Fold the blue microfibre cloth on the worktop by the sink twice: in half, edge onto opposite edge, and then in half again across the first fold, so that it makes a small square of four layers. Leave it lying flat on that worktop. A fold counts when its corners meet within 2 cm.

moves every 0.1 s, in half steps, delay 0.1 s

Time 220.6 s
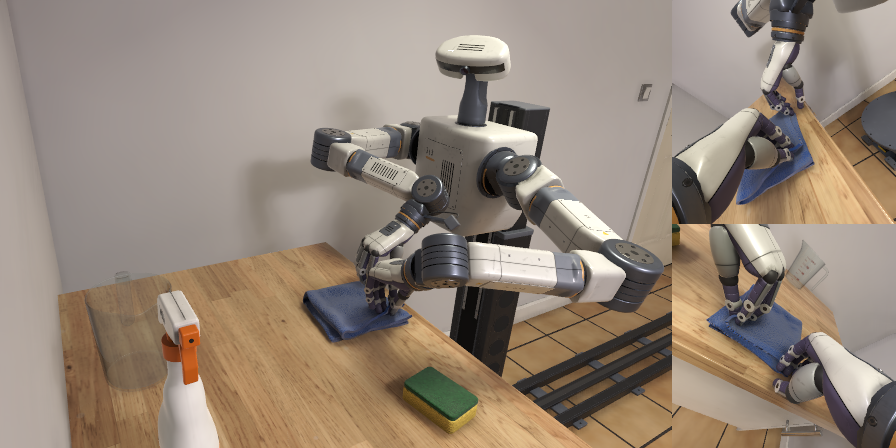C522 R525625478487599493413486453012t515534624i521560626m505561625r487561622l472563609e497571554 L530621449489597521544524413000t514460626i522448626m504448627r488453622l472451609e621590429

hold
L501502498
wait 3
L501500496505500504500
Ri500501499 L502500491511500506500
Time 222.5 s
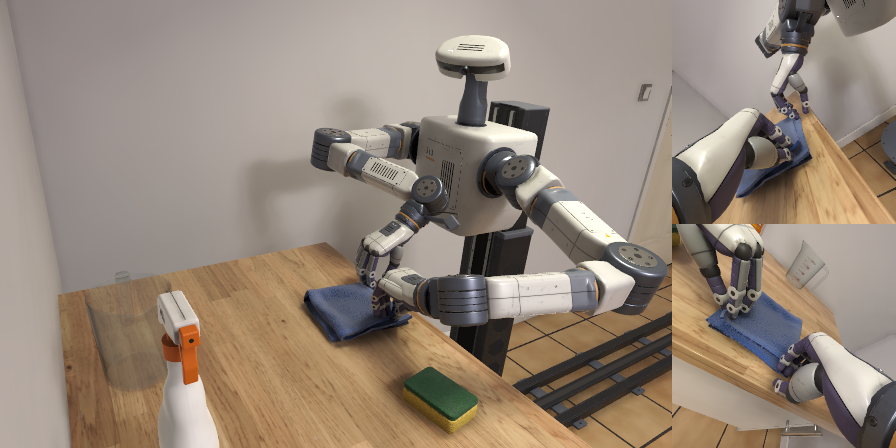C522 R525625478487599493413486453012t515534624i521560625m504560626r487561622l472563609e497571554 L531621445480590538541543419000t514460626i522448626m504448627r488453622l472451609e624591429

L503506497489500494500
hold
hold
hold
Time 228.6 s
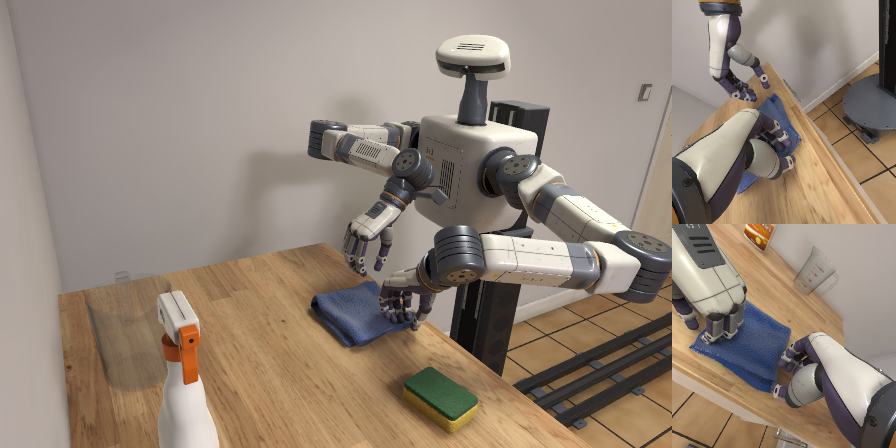C522 R519613473500600500417500445027t515526624i521568625m504568625r487568622l472570609e495566557 L538623442497600505546505411012t515467624i521440625m505440626r488439622l473438609e626586429

R479510462503498497500
R479518468 Lm499498500
R480524487 Li500500501
R482524506 Lr500500499
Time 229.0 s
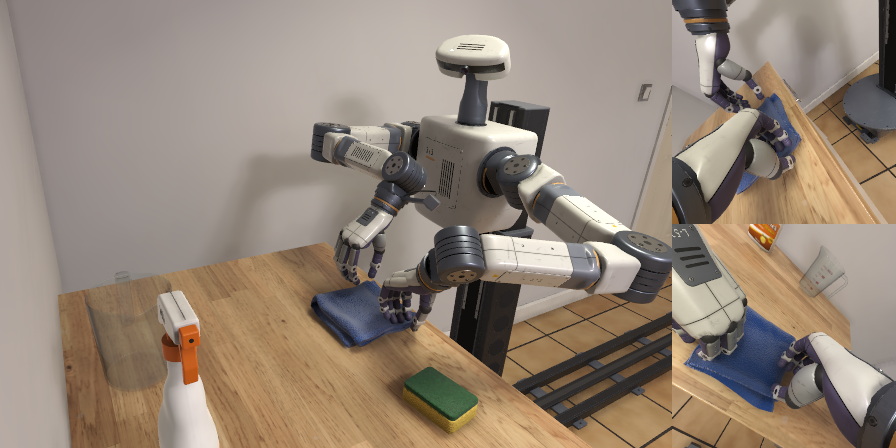C522 R515616467502600501417502444028t515525624i521568625m504568625r487569622l472570609e497567555 L538623442497600505546505411013t515467624i521439625m504439625r488439622l473438609e626586429

R487520516 Lm500499501
R492516514
R494514511
R492514509
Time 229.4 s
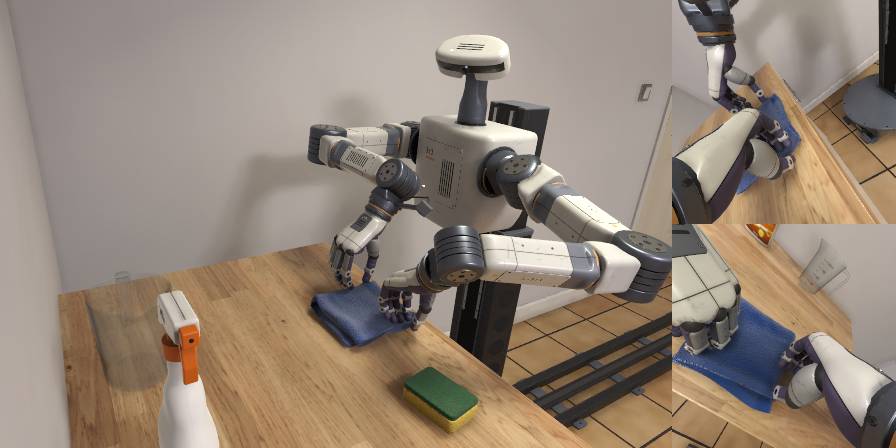C522 R514619470502600501417502444028t515525624i521568625m504568625r487569622l472570609e495569558 L538623442498600505546505411012t515467624i521440625m504440625r488439621l473438609e626586429

R492514509 Lm500499501r500500501
R492516509
R495518506
R495516503
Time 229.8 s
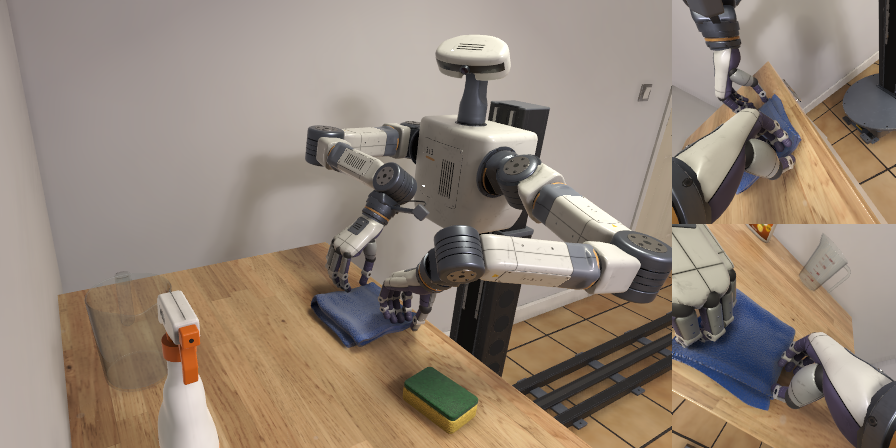C522 R512622472501600501417502444028t515525624i521568625m504568625r487569622l472570609e493570559 L538623442497600505546505411012t515467624i521440625m504440625r488439622l473438609e626586429

R497512500i500501501
hold
hold
R497502500
R495492503
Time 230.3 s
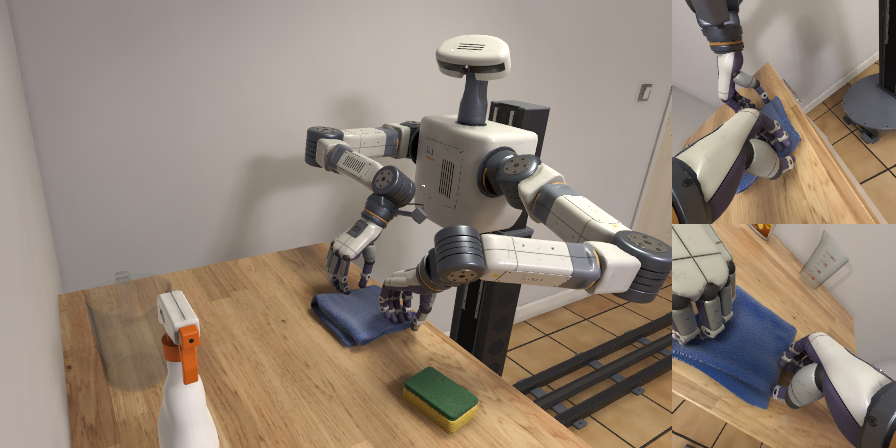C522 R512623472502600501417502444028t515525624i521568626m504568625r487569622l472570609e493571560 L538623442497600505546505411012t515467624i521440625m504439625r488439622l473438609e626586429

R495482506i501502500
R495468506
R499460504i500501500
R500460503i500499500
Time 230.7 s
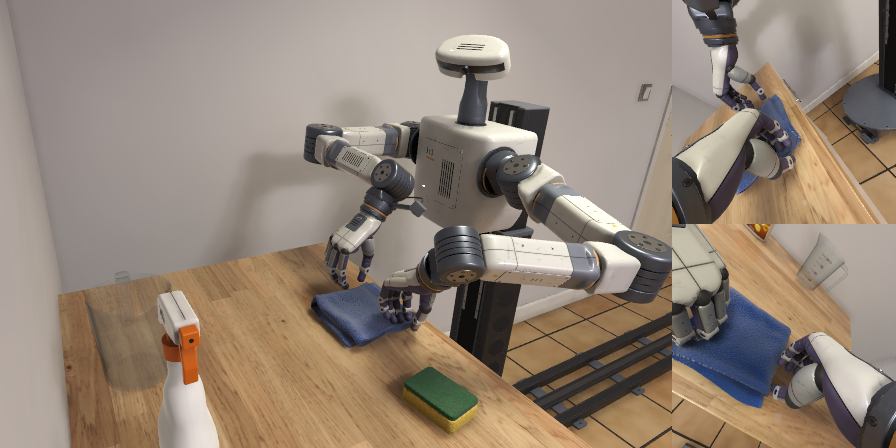C522 R511618473502600501417502444029t515525624i522569626m504568625r487569622l472570609e492568561 L538623442498600505546505411012t515467624i521440625m504440625r488439622l473438609e626586429

R502470501
R500484500i500499500e500500500
hold
hold
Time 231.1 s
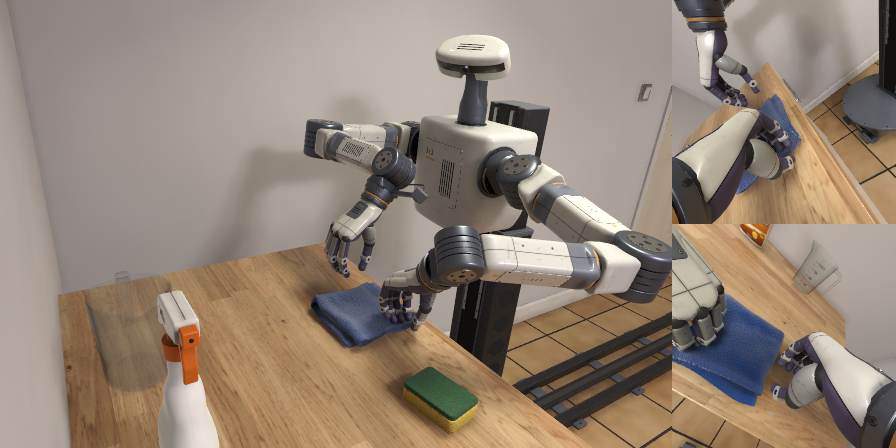C522 R512614473501600501417502444028t515525624i521568626m504568625r487569622l472570609e492567561 L538623442497600505546505411012t515467624i521440625m504440625r488439622l473438609e626586429

hold
hold
L500492500
L500480500r500501499
L500470500
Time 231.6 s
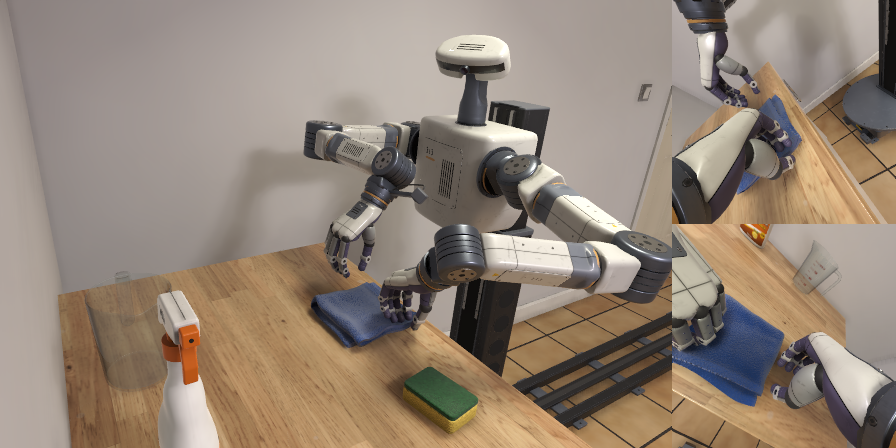C522 R511614473501600501417502444028t515525624i521568626m504568625r487569622l472570609e492567561 L538622442498600505546505411013t515467624i521440626m504439626r488439622l473438609e626585429

L500468500r499500500
L500476500m500501500r500499501
Lm500501499
hold
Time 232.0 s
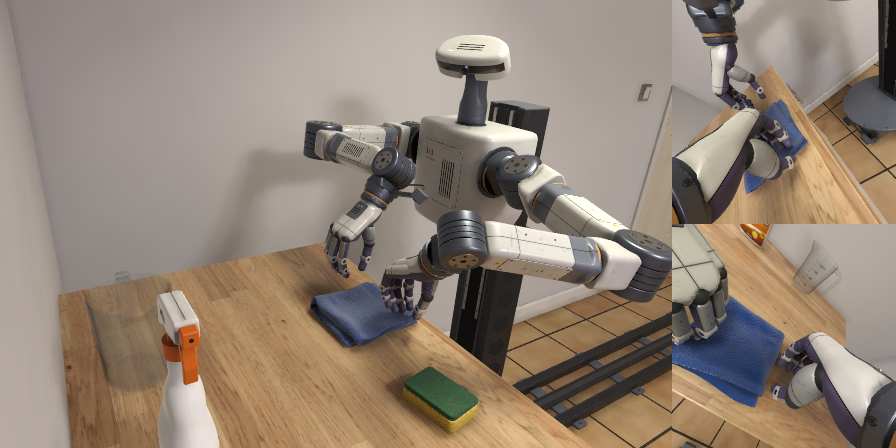C522 R511614473501600501417502444028t515525624i521568626m504568625r487569622l472570609e492567561 L538617442498600505545505411012t515467624i521440626m504439626r487439622l473438609e625585429

hold
L507500503500494500500
L514500508500490500500
L520500511500486500500
L520502513500484500500
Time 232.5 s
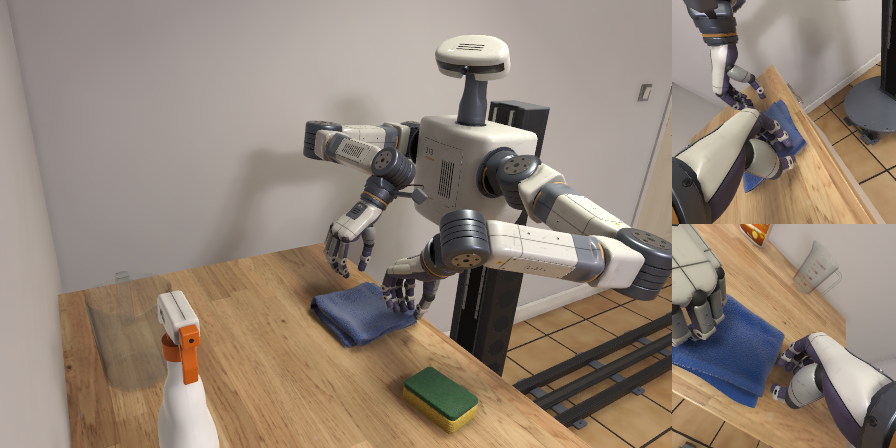C522 R511614473501600501417502444028t515525624i521568626m504568625r487569622l472570609e492567561 L540617443498600504550505414012t515467624i521440626m504440625r488439622l473437609e629583430

L520508511500484500500
R500500500 L518514509500486500500
L513518506500490500500
L507520503
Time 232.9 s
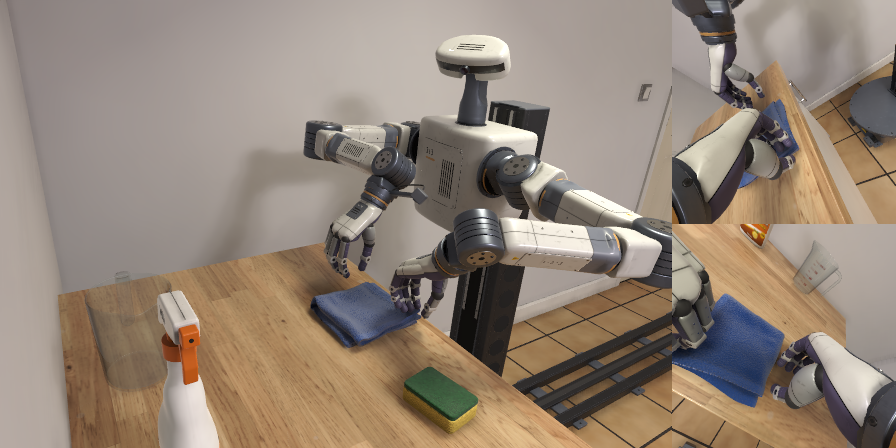C522 R511614473502600501417502444028t515525624i521568626m504568625r487569622l472570609e492567561 L543619445497600504558505418012t515467624i521440626m504440625r488439622l473437609e636578431

L503520500
L501520498
L500518497
L503518497
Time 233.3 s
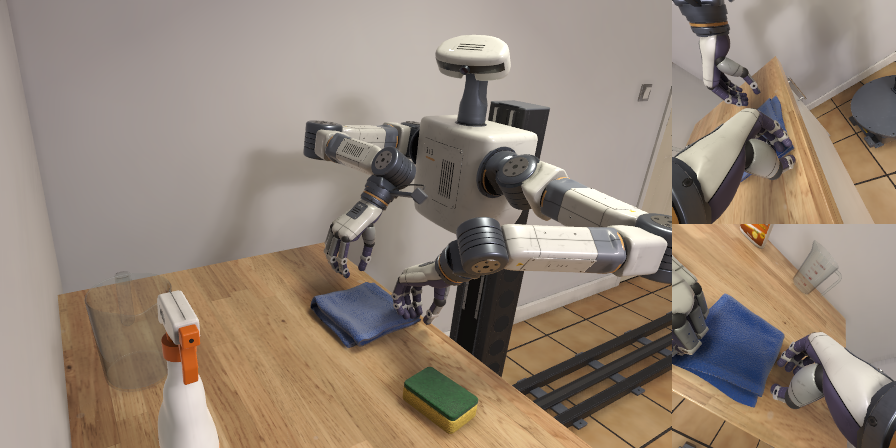C522 R511614473501600501417502444028t515525624i521568626m504568625r487569622l472570609e492567561 L544623445497600504559505419012t515467624i521440626m504440625r488439622l473437609e637578432

hold
L501508498m500500501
hold
Lr500500499
hold
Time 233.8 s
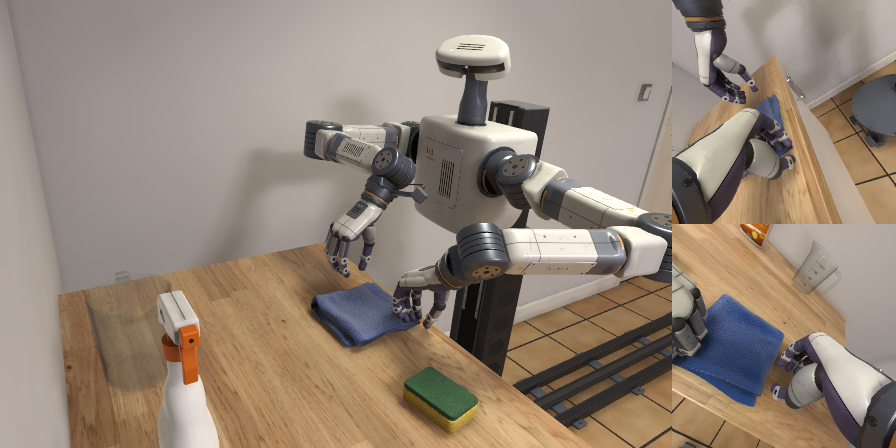C522 R512614473501600501417502444028t515525624i521568626m504568625r487569622l472570609e492567561 L544624445496600504559505419012t515467624i521440626m504440625r488439621l473437609e637578432

L503498497501500498500
L503486497503500500500m500499501
L500472490507500503500
L497462485512502510500
L493460477517504511500r500500501
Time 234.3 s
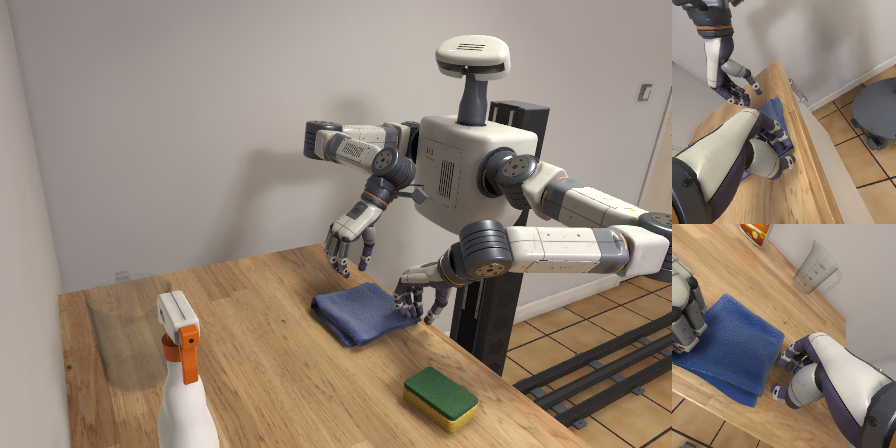C522 R511614473502600501417502444028t515525624i521568626m504568625r487569622l472570609e492567561 L544619443494599509558511419012t515467624i521440626m504439626r488439621l473437609e637577432

L491470472518506512500
L491482467520506513500m500500499
L493492461520506513500
L493496461518506512500
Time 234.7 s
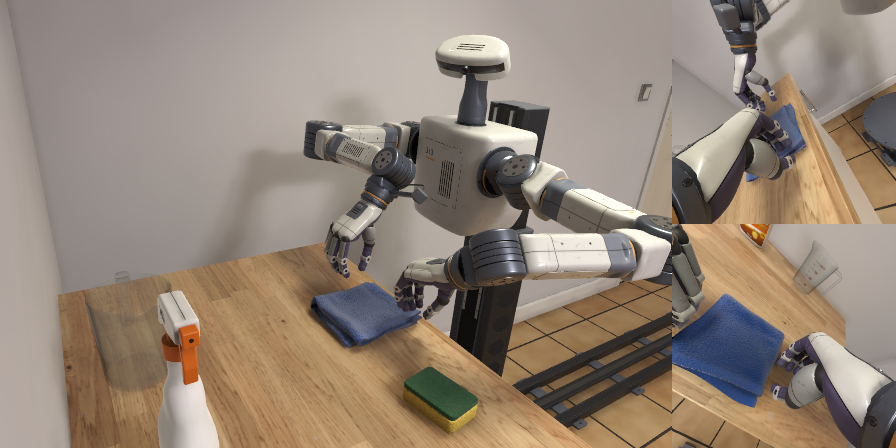C522 R511614473501600501417502444028t515525624i521568626m504568625r487569622l472570609e492567561 L542615438485597522553526419012t515467624i521440626m504439625r488439622l473437609e635579431

L495500465515504510500
L498502478509502505500
L500500487
hold
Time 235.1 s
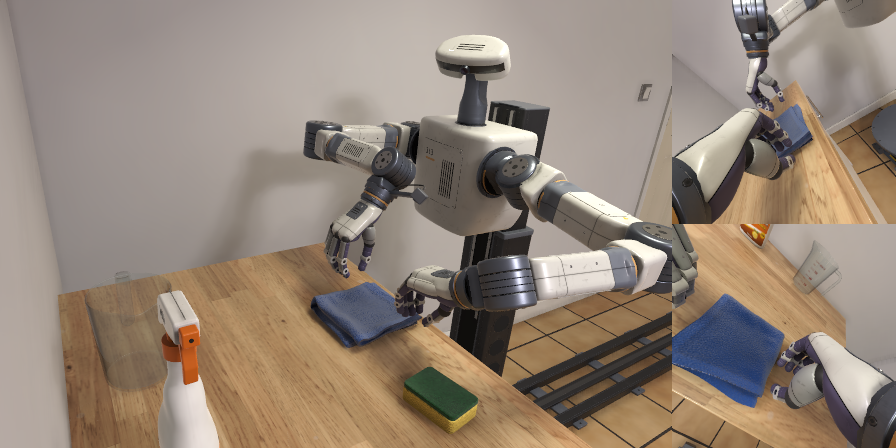C522 R511614473501600501417502444028t515525624i521568626m504568625r487569622l472570609e492567561 L541615433482594529550534421012t515467624i521440626m504439625r488439622l473437609e632582430

L500500500
hold
L500502503
L501500511497498497500
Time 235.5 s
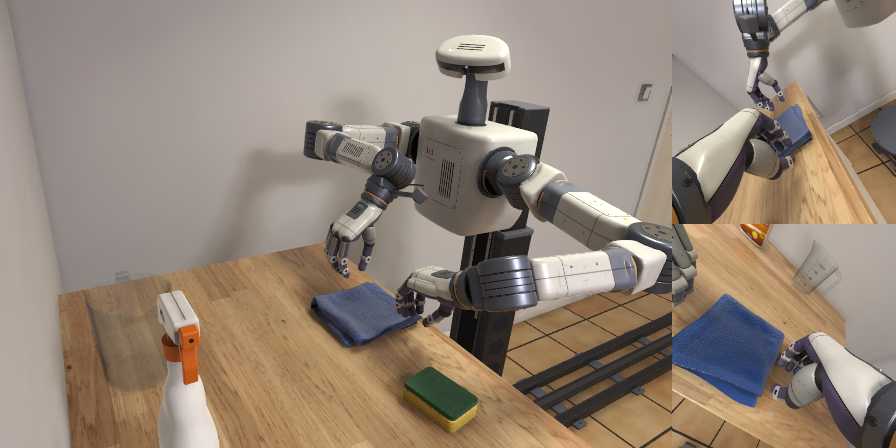C522 R511614473501600501417502444028t515525624i521568626m504568625r487569622l472570609e492567561 L541615433482594529550534421012t515467624i521440626m504439625r488439622l473437609e632582430

L505500522491496495500
L508500532485494490500
L510502536482492488500
L507504536480492487500
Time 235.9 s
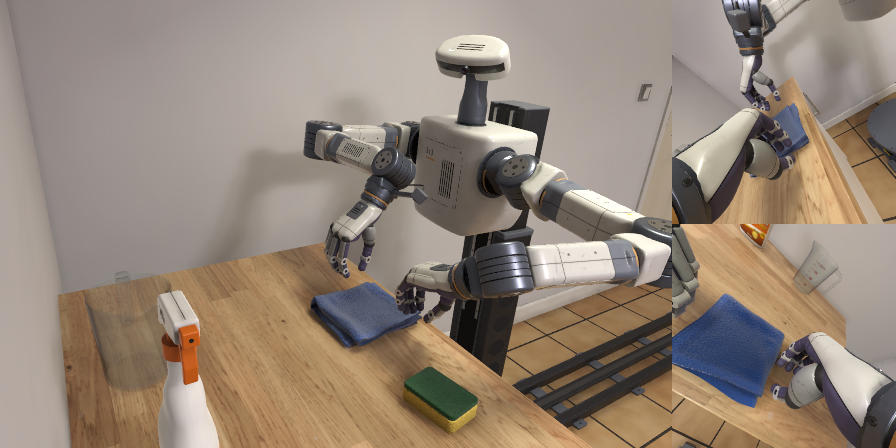C522 R511614473501600501417502444028t515525624i521568626m504568625r487569622l472570609e492567561 L543615438486597520555524420012t515467624i521440626m504439625r488439622l473437609e636578431

L506506533482494488500
L505510532482496488500
L504514527482496488500
L502520520485496490500
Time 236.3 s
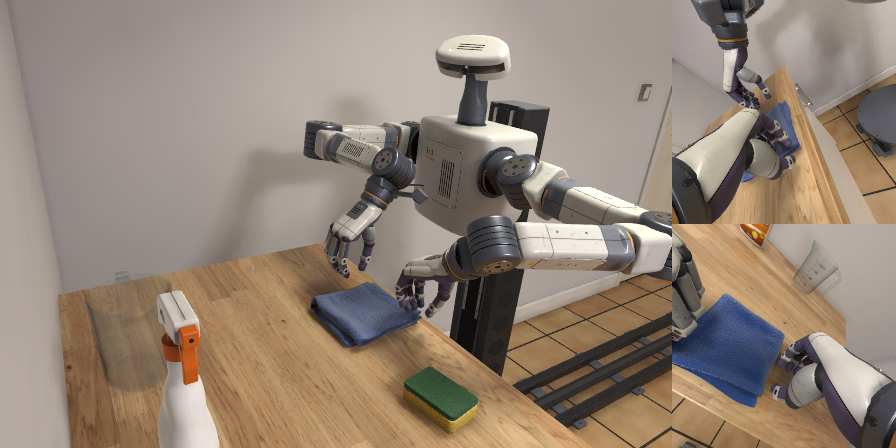C522 R511614473501600501417502444028t515525624i521568626m504568625r487569622l472570609e492567561 L544617443495600507559509420012t515467624i521440626m504439625r488439622l473437609e638577432

L501522511491498492500
L502524504
L503522500
L503520497
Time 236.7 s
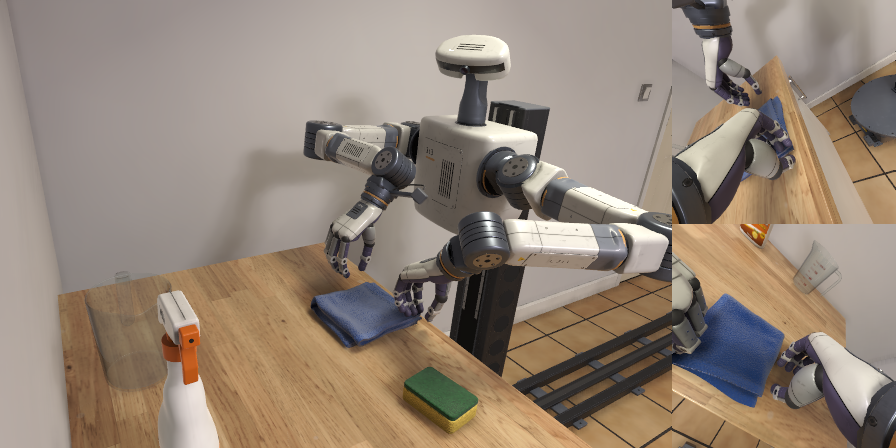C522 R511614473501600501417502444028t515525624i521568626m504568625r487569622l472570609e492567561 L544621445498600503560503420012t515467624i521440626m504439625r488439622l473437609e637577432

L503518497
L503518497
L503516497
L503514497m500501501
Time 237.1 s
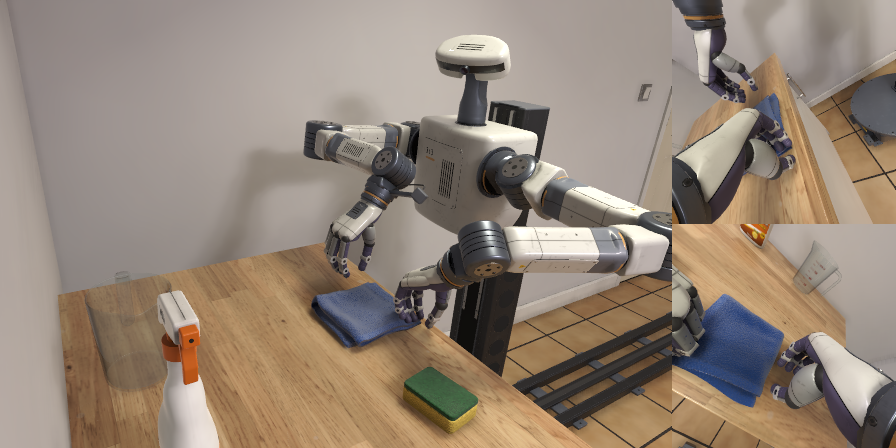C522 R511614473501600501417502444028t515525624i521568626m504568625r487569622l472570609e492567561 L545624444498600503560504420013t515467624i521440626m504439625r488439622l473437609e638577432

hold
Lr500500499
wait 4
Lr500501501
Lm500500501
hold
Li500500499
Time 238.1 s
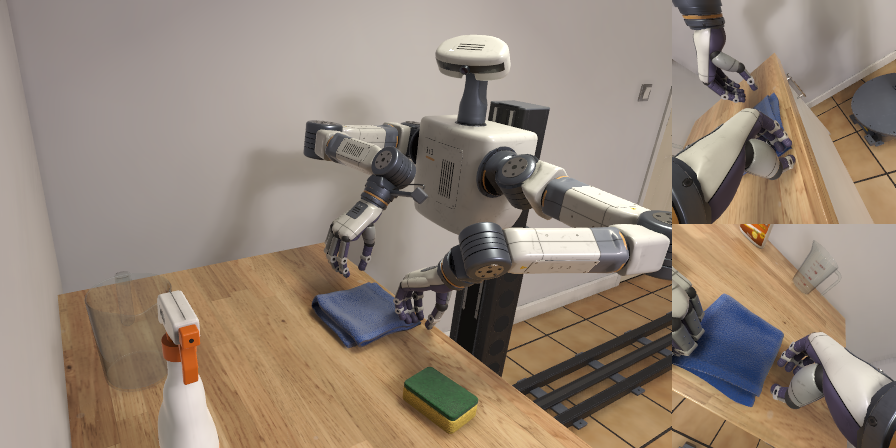C522 R511614474501600501417502444028t515525624i521568626m504568625r487569622l472570609e492567561 L545624444497600503560504420012t515467624i521440625m504440625r488440622l473437609e638577432

hold
hold
hold
Li500500501
hold
Lr499500500
hold
Lr500499499
Lm500499501
hold
hold
Lr500499501
L501510498
Lr500500501
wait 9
Li500500499r500499500
hold
hold
hold
hold
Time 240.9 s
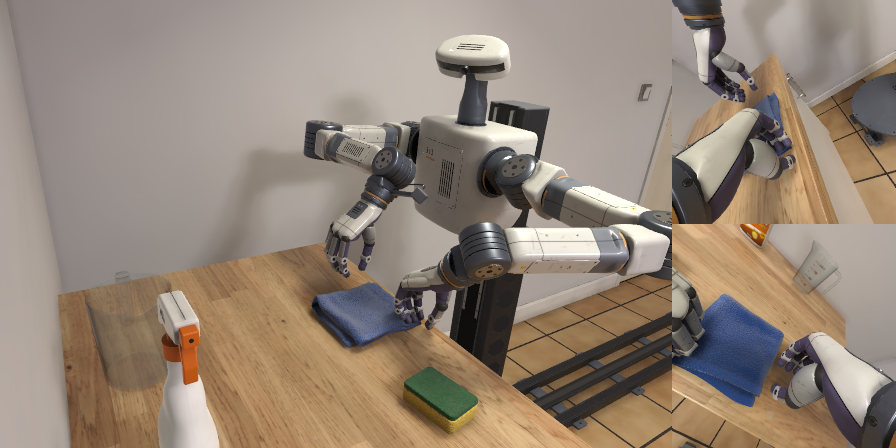C522 R512614474501600501417502444028t515525624i521568626m504568625r487569622l472570609e492567561 L545624444497600503560504420012t515467624i521440625m504440626r487439621l473437609e638577432

Li500500501
Lm500500502
hold
Lr500499501
hold
Lm500499501
L503508497
L503498497503500500500
L501482496506500502500m500499500
L498468490511502506500
L493458484515504510500
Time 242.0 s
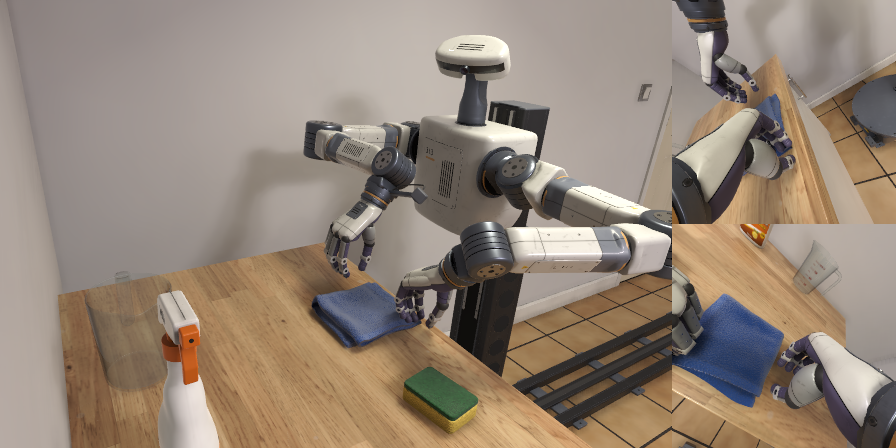C522 R511614473501600501417502444028t515525624i521568626m504568625r487569622l472570609e492567561 L545622444496600505560507420012t515467624i521440626m504439626r487439622l473437609e638576432

L489462478518508512500r500501499
L486472473520510513500m500500499
L488486464520508513500
L490494458520506513500
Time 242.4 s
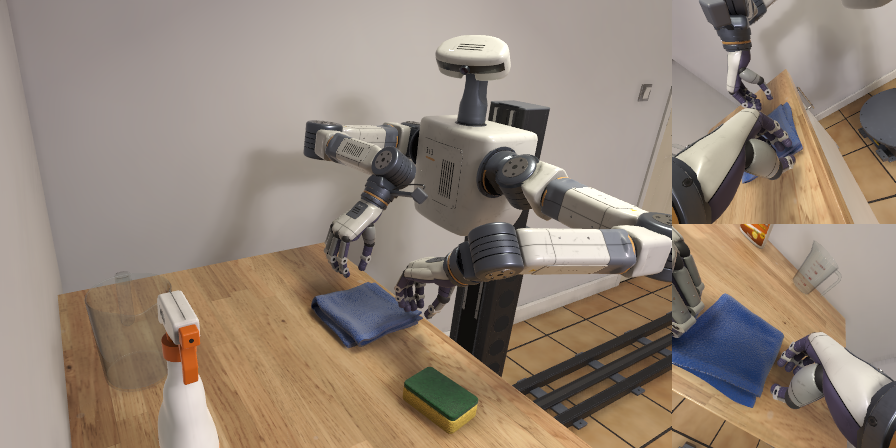C522 R511614473501600501417502444028t515525624i521568626m504568625r487569622l472570609e492567561 L543615440488598518555522419012t515467624i521440626m504439625r487439621l473437609e635579431

L496498461517504511500
L498498468514504508500
L498500480
hold
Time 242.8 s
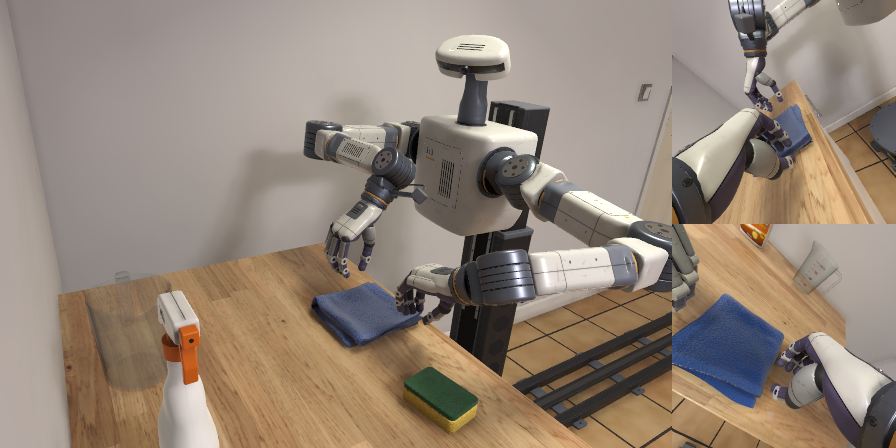C522 R511614473501600501417502444028t515525624i521568626m504568625r487569622l472570609e492567561 L541614433482594529550534421012t515467624i521440626m504439625r487439621l473437609e632582430

hold
hold
L502500504500494500500i500499500r500499500l500499500
L501500508500488500500t500501500i500498500m500499500r500498500l500498500
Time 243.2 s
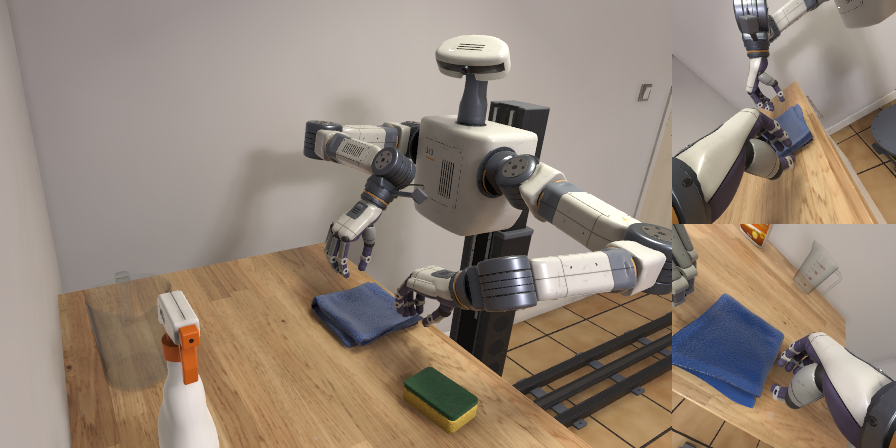C522 R511614473501600501417502444028t515525624i521568626m504568625r487569622l472570609e492567561 L541614433482594529550534421012t515467624i521440626m504439625r487439621l473437609e633582430

L500500513498480499500
L499500517497476497500t500502500i500498500m500498500r500498500l500498500
L501500518497474497500
L501500521495476496500t500502500i500498500m500498500r500498500l500498500
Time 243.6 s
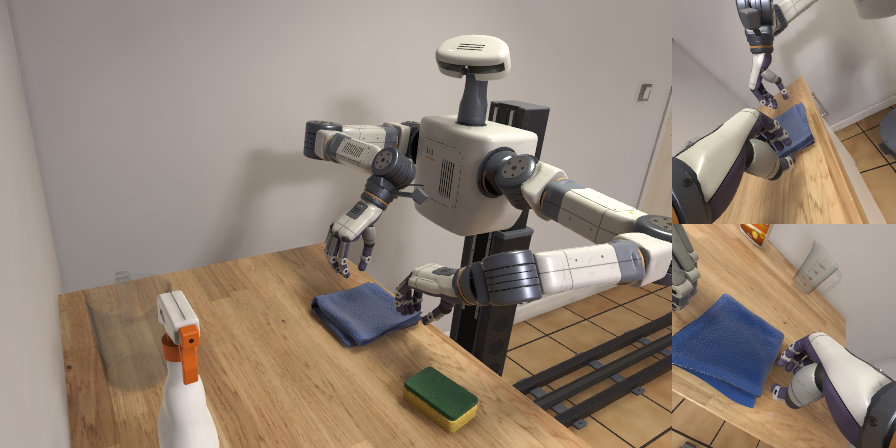C522 R511614473502600501417502444028t515525624i521568626m504568625r487569622l472570609e492567561 L541615435479595525561533428016t515468624i521438626m504438625r487437621l472435609e639576432

L498500524494476495500i500499500
L496500527493476492500t500502500i500499500
L495500532492478491500i500499500m500499500r500499500l500499500
L495500535490480490500
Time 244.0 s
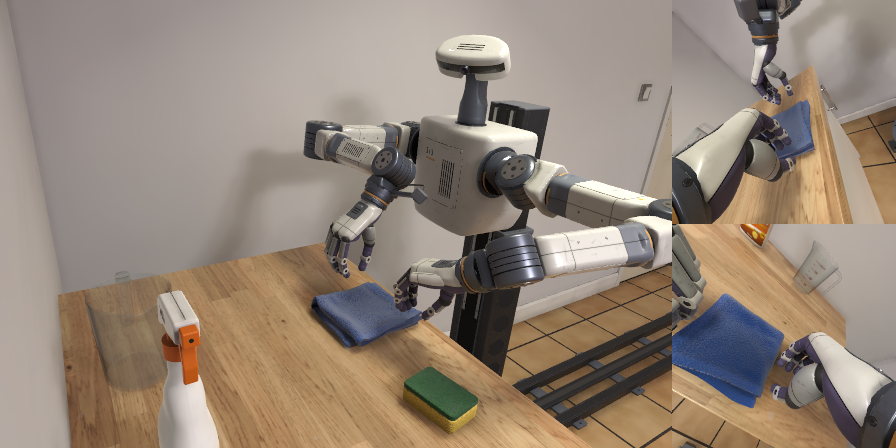C522 R511614473502600501417502444028t515525624i521568626m504568625r487569622l472570609e492567561 L541615440480596518573527437019t515470624i521436626m504436625r487436621l472434609e644570435

L493502541488484486500
L493504543487490484500
L491514539487494482500
L492522532487498484500
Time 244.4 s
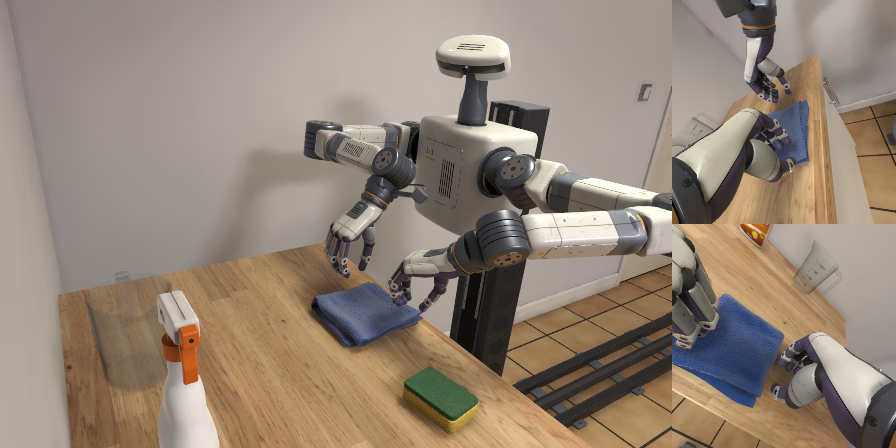C522 R512614473501600501417502444028t515525624i521568626m504568625r487569622l472570609e492567561 L540615447488599509581515443020t515471624i521435626m504436625r487435621l472433609e643570435

L495526519
L498524509498500496500
L502522501
L500522500
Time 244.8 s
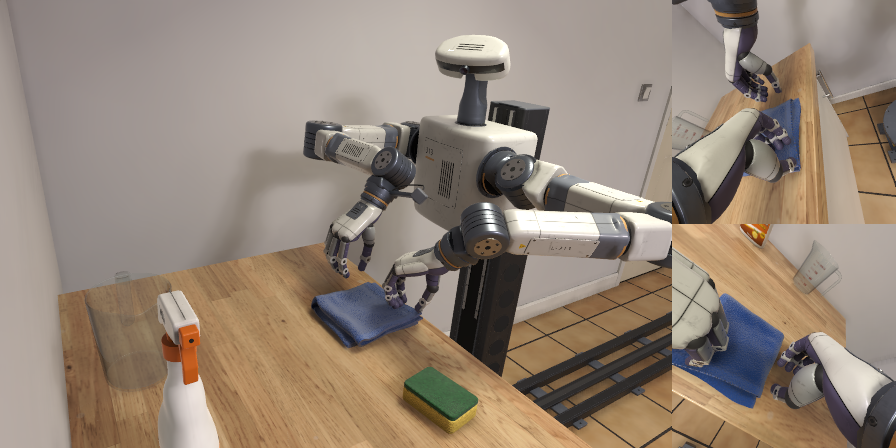C522 R511614473501600501417502444028t515525624i521568626m504568625r487569622l472570609e492567561 L539620450494600504582507443020t515471624i521435626m504435625r487435621l472433609e641573433

L501520498
L501518498
L501512498
Lt500501500
